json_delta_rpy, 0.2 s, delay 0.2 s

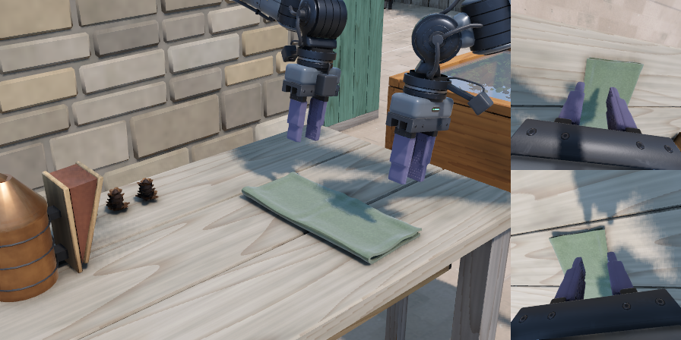R 155 -42 100, 21 -2 -98, -97 9 -21, 36. L 177 192 99, 21 -2 -98, 97 -9 21, 36. Base. Camera 965 680 520, -63 -66 -41, -71 70 -3

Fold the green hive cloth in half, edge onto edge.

{"right": {"position": {"x": 0.4, "y": 0.4, "z": 3.6}, "rotation": {"roll": 0.2, "pitch": 0.3, "yaw": 0.1}}, "left": {"position": {"x": -0.5, "y": 1.1, "z": 3.5}, "rotation": {"roll": 0.2, "pitch": 0.3, "yaw": 0.0}}}
